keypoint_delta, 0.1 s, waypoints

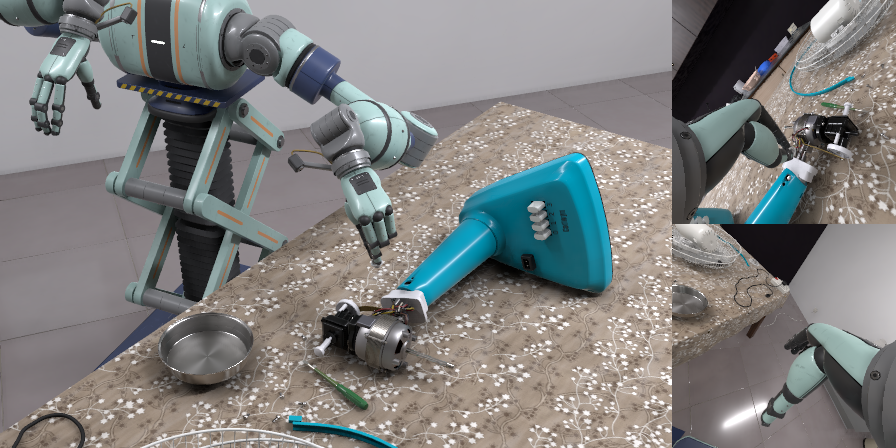R -456 595 1306, 0 100 0, -41 0 -91, 96, tips 15 -12 123, 21 106 124, 4 106 125, -13 107 122. L 69 739 1086, 25 96 -13, -31 21 93, 0, tips 15 -39 124, 16 -55 126, 6 -45 63, -10 -42 56. Camera 877, 0 53 85, 100 -1 0

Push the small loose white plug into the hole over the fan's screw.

R500499501500501498500500498 L531511526508498498508498498t500492497i501509497m500500500r500501501
